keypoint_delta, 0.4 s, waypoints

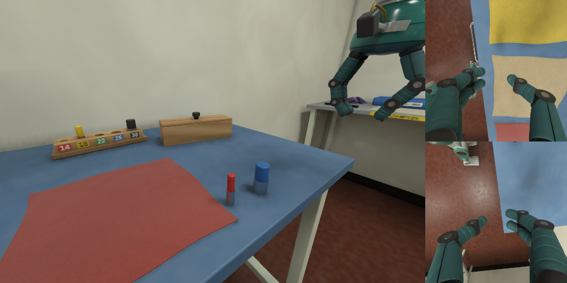R 264 47 293, -1 100 1, -52 -1 85, 33, tips 0 -25 145, 12 24 146, -12 26 146. L -408 83 -119, -2 100 -2, -52 0 85, 38, tips 0 28 146, 12 -27 147, -12 -27 146. Base. Head -31 20. Camera 1052, 0 34 94, 100 0 0

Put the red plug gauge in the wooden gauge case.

R443502497521499512480499485t500498501i500502501m500501501 L500500500498500504502500496t500501500i500501501m500500501 B500500500
